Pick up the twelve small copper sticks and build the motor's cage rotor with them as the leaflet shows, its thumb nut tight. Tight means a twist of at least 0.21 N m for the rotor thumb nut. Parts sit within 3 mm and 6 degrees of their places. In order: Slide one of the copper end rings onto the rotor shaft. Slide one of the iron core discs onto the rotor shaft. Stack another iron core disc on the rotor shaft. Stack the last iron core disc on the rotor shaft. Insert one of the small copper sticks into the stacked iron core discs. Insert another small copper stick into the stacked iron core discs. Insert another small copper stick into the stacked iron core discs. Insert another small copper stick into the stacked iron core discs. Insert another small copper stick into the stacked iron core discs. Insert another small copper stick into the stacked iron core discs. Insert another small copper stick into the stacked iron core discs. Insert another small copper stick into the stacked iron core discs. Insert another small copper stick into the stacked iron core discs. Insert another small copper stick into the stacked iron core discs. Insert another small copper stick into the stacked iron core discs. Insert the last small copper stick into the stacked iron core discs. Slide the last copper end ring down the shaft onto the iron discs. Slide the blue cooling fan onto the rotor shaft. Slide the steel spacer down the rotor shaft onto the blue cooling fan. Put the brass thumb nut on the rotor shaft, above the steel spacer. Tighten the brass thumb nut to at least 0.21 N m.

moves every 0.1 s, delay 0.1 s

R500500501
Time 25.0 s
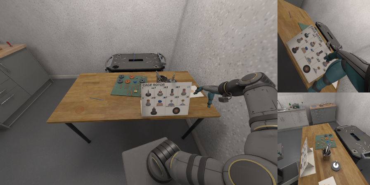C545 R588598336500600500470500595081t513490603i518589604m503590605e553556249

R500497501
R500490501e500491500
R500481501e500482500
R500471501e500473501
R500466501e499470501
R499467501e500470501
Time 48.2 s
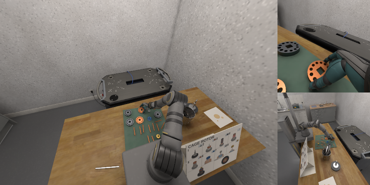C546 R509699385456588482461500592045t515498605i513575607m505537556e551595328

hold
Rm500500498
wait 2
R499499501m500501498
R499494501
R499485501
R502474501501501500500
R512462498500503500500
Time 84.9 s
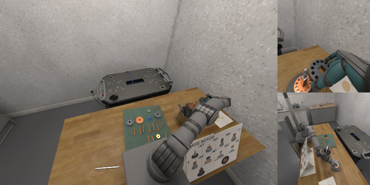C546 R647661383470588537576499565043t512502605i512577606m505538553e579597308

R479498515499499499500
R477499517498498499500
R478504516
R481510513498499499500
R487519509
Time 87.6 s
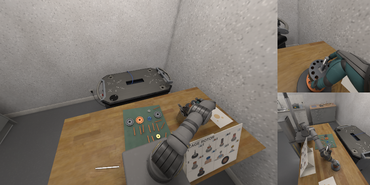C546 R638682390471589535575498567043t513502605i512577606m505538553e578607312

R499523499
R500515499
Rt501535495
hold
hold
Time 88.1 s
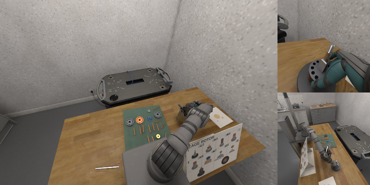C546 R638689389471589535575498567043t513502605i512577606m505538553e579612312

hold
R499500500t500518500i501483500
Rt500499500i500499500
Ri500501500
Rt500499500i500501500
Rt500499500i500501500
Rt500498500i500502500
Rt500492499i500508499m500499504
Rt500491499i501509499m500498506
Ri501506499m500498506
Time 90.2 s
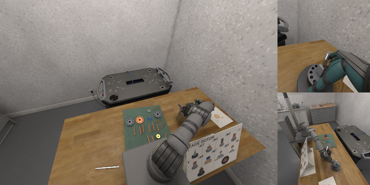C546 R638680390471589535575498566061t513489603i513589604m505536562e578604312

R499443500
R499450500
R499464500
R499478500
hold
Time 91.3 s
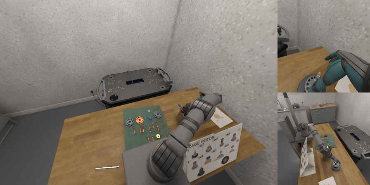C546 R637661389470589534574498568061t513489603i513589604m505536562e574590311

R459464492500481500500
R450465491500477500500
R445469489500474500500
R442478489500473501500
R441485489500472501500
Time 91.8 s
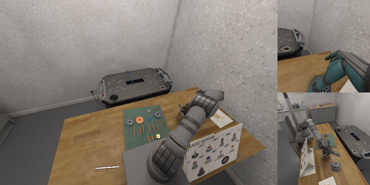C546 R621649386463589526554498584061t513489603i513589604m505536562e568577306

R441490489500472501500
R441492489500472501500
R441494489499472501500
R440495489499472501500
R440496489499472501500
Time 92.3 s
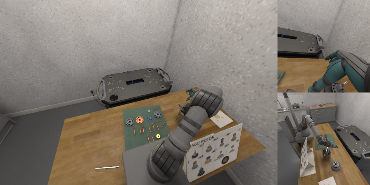C546 R599645381456589512522498598061t513489603i513589604m505536562e563570303

R440498489500472501500
R440500489500472501500
R440502489500473501500
R441505489500473501500
R441507489500473500500
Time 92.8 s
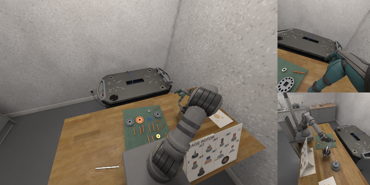C546 R576645377454589496486498599061t513489603i513589604m505536562e559566302

R441511489500472500500
R440513489499472500500
R440516489499473501500
R440518490499473501500
R440521489500473501500
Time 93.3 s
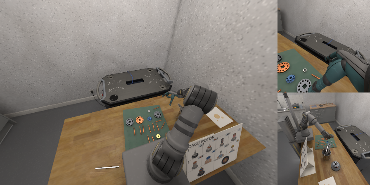C546 R554649372459589479453498588061t513489603i513589604m505536562e555566305

R440522489500473501500
R440525489500473500500
R440527489499473500500
R440530489499473500500
R440531489500473500500
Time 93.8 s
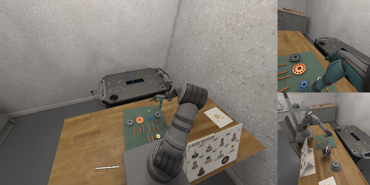C546 R532658367468588466425498566061t513489603i513589604m505536562e551569311

R440532488500473501500
R440533488500473501500
R440534488500473501500
R440534488500473500500e471527527
R439534488500473500500
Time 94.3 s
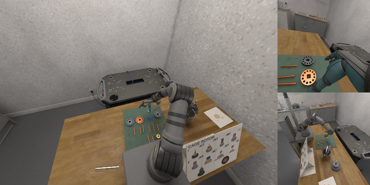C546 R510671363481588456407498536061t513489603i513589604m505536562e544578321

R440534488500474500500
R442533488500475500500
R445531488500476500500
R453527490500479500500
R463521492500484500500
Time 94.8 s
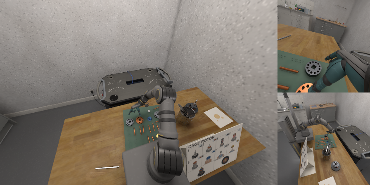C546 R488683358497588452400498502061t513489603i513589604m505536562e531591330

R477513495500490500500
R488507497
hold
hold
hold
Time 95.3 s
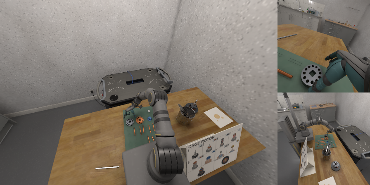C546 R481688356503588452400498491061t513489603i513589604m505536562e527596331

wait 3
R501499500
hold
hold
R502506492
R502513485500500499500
R502522481
R501526483
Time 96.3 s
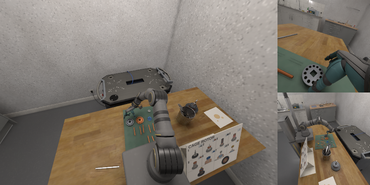C546 R481690354503588452400498491061t513489603i513589604m505536562e527595331

R501526489
R501522494
R501515497
hold
hold
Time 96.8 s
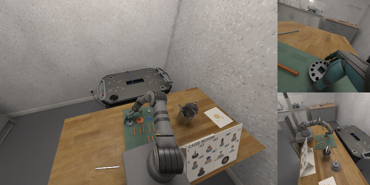C546 R482699350503588452400499491061t513489603i513589604m505536562e527600332

R500501500
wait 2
Rt500507501i500497501
Rt500509501i500495501
Rt500508501i500496501
Rt500506500i500494501
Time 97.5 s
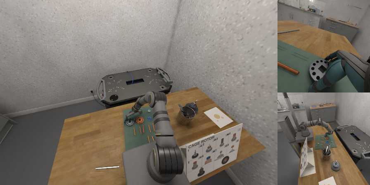C546 R481699350503588452400499491051t513497604i513585605m505536562e527600332

Rt500506500i500493500
hold
Rt500506500i500495500
Rt500514501i500489502m500500499
Rt501526499i501476501m500500497
Rt501536495i502465497
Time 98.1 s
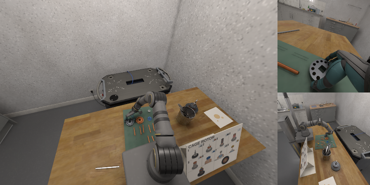C546 R481699350503588452400499491044t513501604i513579606m505536562e527600332

Rm500500497
Rm500500497
hold
Rm500500497
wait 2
R500496501m500500498
R500492501
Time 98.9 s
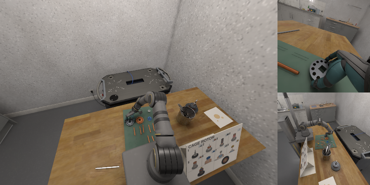C546 R481699350503588452400499491042t513503605i513578606m505537555e527600332

R500483501
R502474500500501500500m500501498
R512464500500505500500
R524457501500511500500
R538457502500517500500
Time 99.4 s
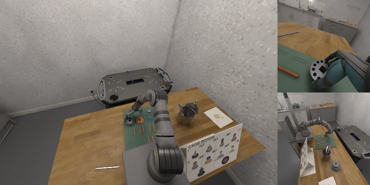C546 R483692350502588452400499493042t512503605i512578606m505538553e530592330

R548460501500522500500
R555465501500525500500e533459474
R558467501500527500500
R559468501499527500500
R560468501499527500500
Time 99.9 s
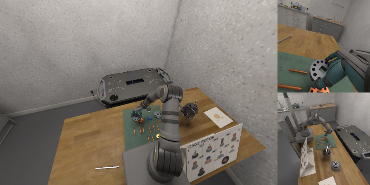C546 R501678351488588454403499523042t512503605i512578606m505538553e542576320

R560468500499527500500
R560468500500527500500
R559469500500527500500
R559469501500527500500t504534494
R559471502500527500500
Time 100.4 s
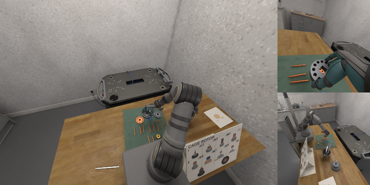C546 R522666351473588461417499555042t512503605i512578606m505538553e550565307

R559472503500528500500
R559474503500528500500
R560476504500528500500
R561478505500527500500
R561480507500527500500
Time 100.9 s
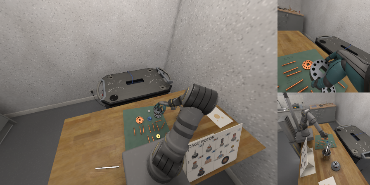C546 R544656353461588473442499581042t513503604i512578606m505538553e553560298

R561482508500527500500
R561484510500527500500
R562487511500527500500
R562489512500528500500
R562491513500528500500
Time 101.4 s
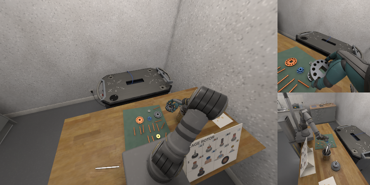C546 R567650357454588489474499597042t513503604i512578606m505538553e557560295

R562493514500528500500
R563496516500527500500
R563498517500527500500
R563500519500528500500
R563502520500528499500
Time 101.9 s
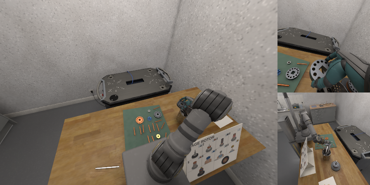C546 R591648363452587505509499600042t513503604i512578606m505538553e563565296

R563503521500528499500
R564503521500528499500
R564504521501528499500
R563505521501528499500
R563508521501528499500
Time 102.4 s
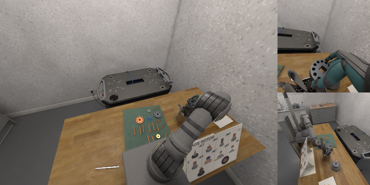C546 R615650371457588522544499590042t513503604i512578606m505538553e569572300

R562512521500528499500
R560518521500527499500
R556523520500525499500
R547524517501521499500
R537522514501517499500
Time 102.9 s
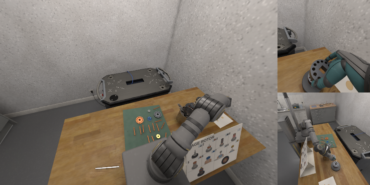C546 R638656379467588535572500569042t513503604i512578606m505538553e575586306

R523515510501511499500
R512508506
R504503503500503499500
hold
hold
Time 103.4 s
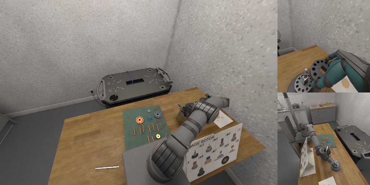C546 R646661382472588539580499560042t513503604i512578606m505538553e577593308

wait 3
R499498500
hold
hold
R492498506498501499500
R486498512497501498500
R479498517496502498500t502534495
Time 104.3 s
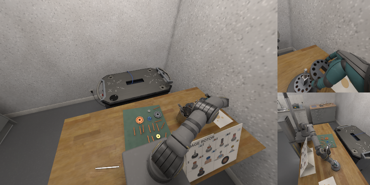C546 R645661383473588539580499559042t513503604i512578606m505538553e576592309

R477498519495502497500
R478503518495502497500
R481509516495501497500
R487518511
R492526507
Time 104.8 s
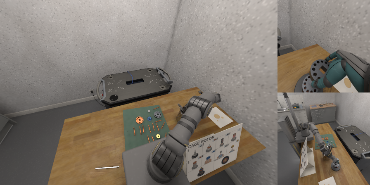C546 R638663389476591534582500558042t512503605i512578606m505538553e570591314

R496529503
R498528501
R499520499
hold
R500504499
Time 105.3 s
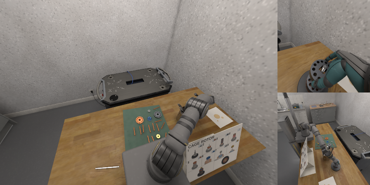C546 R637673390477592533582500558042t512503605i512578606m505538553e572596315

R500500500
hold
hold
R500502500
R500505500499501500500
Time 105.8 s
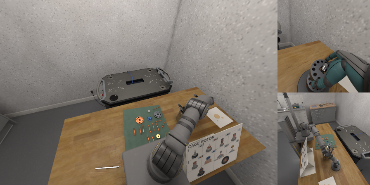C546 R637674390477592533582500558042t512503605i512578606m505538553e572596315

R501508500
R500507500
R500505500
hold
hold
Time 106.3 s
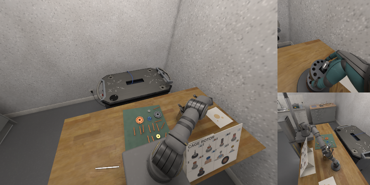C546 R637676390477592532582500557042t512503605i512578606m505538553e572598315

hold
R499505500
R499512500
R499518500
R499521500500500499500
R499518500
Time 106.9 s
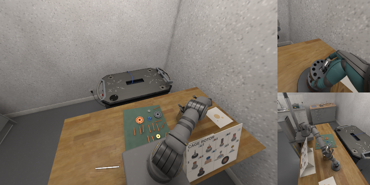C546 R637680390477592532582500557042t512503605i512578606m505538553e573601316

R499515500
hold
hold
R499504500
hold
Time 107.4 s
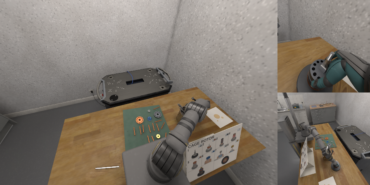C546 R637685390478592533582499557042t513503605i513578606m505538552e574604316

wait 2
Rt501526498i502475499
Rt500509500i500491501
Rt500499500i500501500
Rt500499500
Rt500499500i500501500
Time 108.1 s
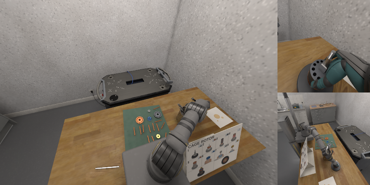C546 R637685390478592533582500557047t513500604i513581606m505538552e574604315

Rt500499500i500502500
Rt500494500i500505499m500500501
Rt500488498i500508498m500498504
R499500501t500490498m500499507
Rt500495499
Rm500501510
Rm500501509
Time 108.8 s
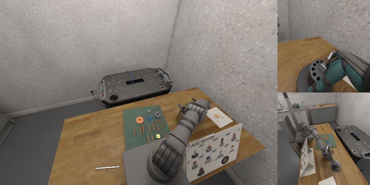C546 R637685390478592533582499557061t513489603i513589604m505536558e574604316

hold
Rm500502505
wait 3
Rm499501502
hold
Rm499501501
hold
hold
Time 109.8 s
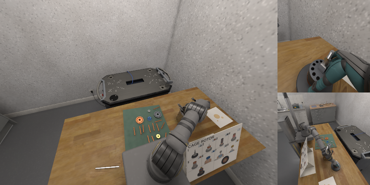C546 R638685390478592533582499557061t513489603i513589604m505537564e575604316

Rm500501500
Rm500500499
hold
hold
Rm501499499
hold
Rm501499499
Rm500500499
Rm500500499
hold
Rm500499499
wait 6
Rm499500500
hold
hold
hold
hold
hold
Rm500499500
hold
hold
Rm501500500
hold
R497498501
R497492501
R498483502
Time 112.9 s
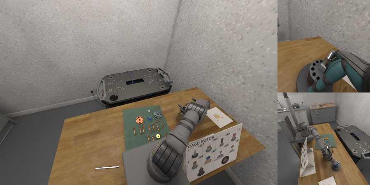C546 R637685390478592533582500557061t513490603i513589604m506537563e574604315

R498471502
R498461502
R499453500e486471502
R500450499
R500454500
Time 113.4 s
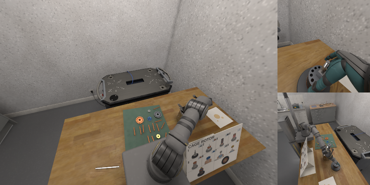C546 R637673390478592533582499557061t513490603i513589604m506536562e571595316

R500462500
R500475500
hold
hold
hold
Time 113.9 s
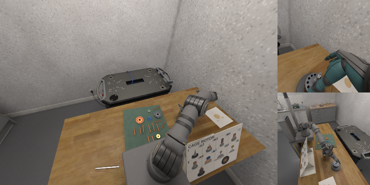C546 R637662390478592532582500557061t513490603i513589604m506536562e569590316

hold
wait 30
R499497500
R496487498500501500500
R492474496500503500500
R486456493500505500500
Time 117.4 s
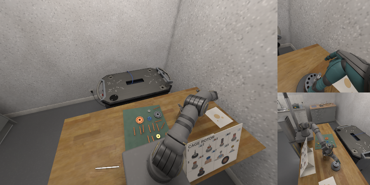C546 R637660390478592533582499557061t513490603i513589604m506536562e567588315

R481443490500508500500
R473435486500511500500
R465435482501514500500
R454442477501518501500
R445452472501521501500
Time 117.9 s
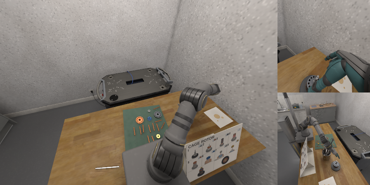C546 R628639386483592536589499546061t513490603i513589604m506536562e552569311

R437464468501524501500
R434475466501526501500
R432485466501527501500e419482475
R433492467501528501500
R434500471501528500500
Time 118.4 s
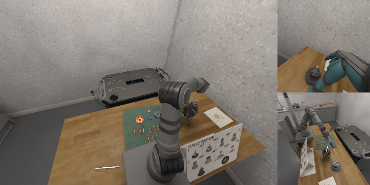C546 R606627374494591541599499516061t513490603i513589604m506536562e523558302

R435507475502528500500
R437515480502528499500
R440524484502528498500
R442534489502529498500
R444543492502529498500
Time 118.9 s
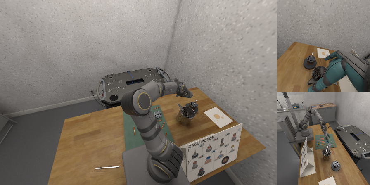C546 R582633365509590542598499481061t513490603i513589604m506536562e491573301

R446551496501529499500
R448558498501528499500
R451563501501527499500
R454566502501526499500
R456568503501526499500
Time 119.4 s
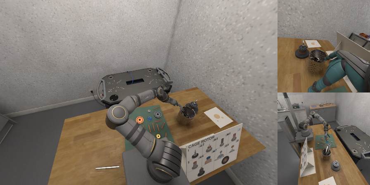C546 R563652364526589538584499447061t513490603i513589604m506536562e476598301

R458570504501525500500
R460569505501525500500
R462566505501523500500
R468557504500520500500e510540514
R474546503500516500500e510532512
